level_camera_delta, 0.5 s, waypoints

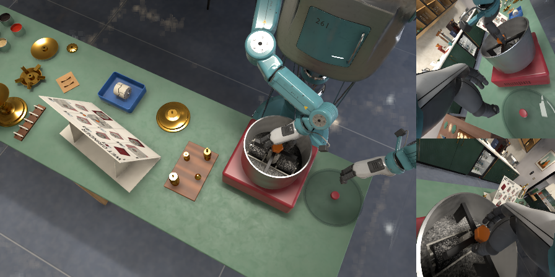R 221 1109 455, 0 100 1, -100 0 -4, 56, tips 15 11 124, 22 81 125, 4 82 126. L 455 1076 339, 0 100 0, 99 0 16, 56, tips 15 -11 124, 21 -82 125, 4 -82 125. Base. Camera 1360, -1 92 40, 100 2 0

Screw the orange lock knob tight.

R500501501500497500501t500500500i500500500m500500500 L500500500500500500499t500499500i500501500m500500500
